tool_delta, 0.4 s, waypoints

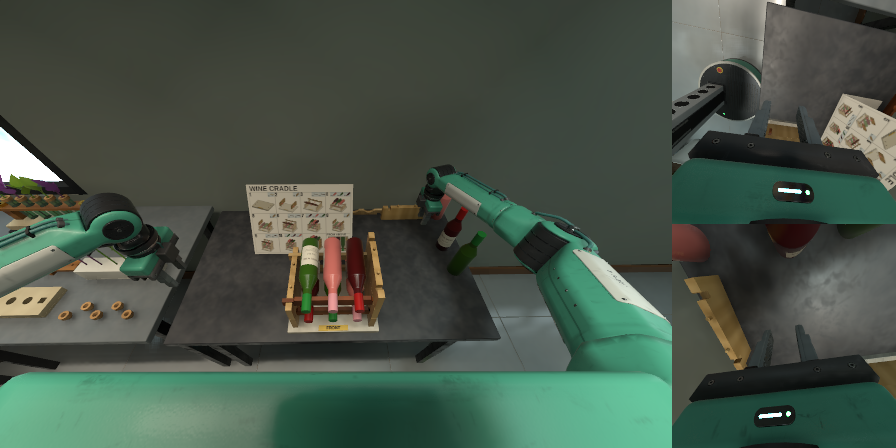R 350 670 611, 0 100 1, 1 1 -100, 34. L -399 503 271, 0 100 0, -2 0 100, 38. Base. Head 0 49. Camera 827, 0 76 65, 100 0 0

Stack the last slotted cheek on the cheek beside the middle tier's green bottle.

R499495504499500500500 L501506503500500500500 B581502506 E501501
